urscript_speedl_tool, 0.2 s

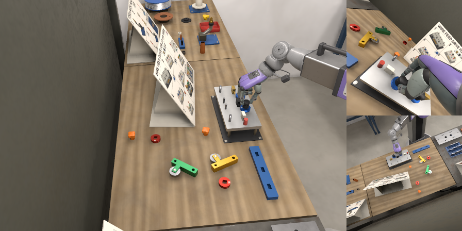R 257 721 875, -1 100 0, -100 -1 -8, 5, tips 12 29 122, 17 65 123, 6 34 81, -8 30 75, -18 32 65. Base. Camera 834, -3 67 75, 100 5 0

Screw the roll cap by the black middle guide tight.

speedl(in_tool([0.000, 0.000, 0.000, 0.00, 0.00, 0.00]), a=5)
rq_move(255)
set_thumb([-0.005, -0.036, 0.008])
set_index([-0.004, 0.037, 0.007])
set_middle([0.000, 0.000, 0.000])
set_ring([0.000, 0.000, 0.000])
set_little([0.000, 0.000, 0.000])
set_base([0.000, 0.000, 0.00])
